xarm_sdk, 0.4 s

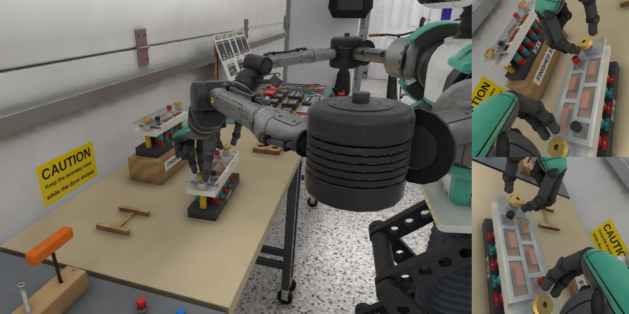R 539 -90 967, 2 1 -100, 65 76 2, 30, tips 15 24 124, 23 69 125, 6 69 125, -10 41 60, -22 40 55. L 539 95 966, 2 -2 -100, -66 75 -3, 30, tips 15 -24 124, 24 -69 125, 6 -70 125, -10 -41 61, -22 -40 55. Base. Camera 278 766 1298, 24 -89 -38, -96 -27 0
right.set_servo_cartesian([538.8, -89.5, 967.5, 178.8, 0.5, 139.5])
right.set_gripper_position(264)
right.move_thumb(14.5, 24.3, 124.0)
right.move_index(23.4, 69.1, 124.7)
right.move_middle(6.5, 69.0, 124.9)
right.move_ring(-10.0, 41.2, 60.2)
right.move_little(-21.9, 40.0, 54.8)
left.set_servo_cartesian([539.1, 95.5, 966.4, -178.5, 0.1, -138.8])
left.set_gripper_position(266)
left.move_thumb(14.8, -24.2, 124.2)
left.move_index(23.6, -68.9, 125.3)
left.move_middle(6.2, -69.6, 125.2)
left.move_ring(-10.0, -40.7, 60.6)
left.move_little(-21.7, -40.1, 54.6)
base.move(0.0, 0.0, 0.0)

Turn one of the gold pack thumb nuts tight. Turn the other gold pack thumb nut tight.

right.set_servo_cartesian([538.9, -89.6, 966.8, 178.3, 0.2, 184.6])
right.set_gripper_position(270)
right.move_thumb(14.7, 24.0, 124.0)
right.move_index(23.3, 69.6, 124.7)
right.move_middle(6.5, 69.1, 124.8)
right.move_ring(-9.9, 40.7, 66.4)
right.move_little(-21.7, 39.6, 58.3)
left.set_servo_cartesian([538.8, 94.9, 966.1, -178.4, -0.1, -95.0])
left.set_gripper_position(274)
left.move_thumb(14.9, -24.0, 124.3)
left.move_index(23.4, -69.2, 125.3)
left.move_middle(6.4, -69.9, 125.2)
left.move_ring(-10.0, -40.7, 63.1)
left.move_little(-20.9, -38.6, 59.6)
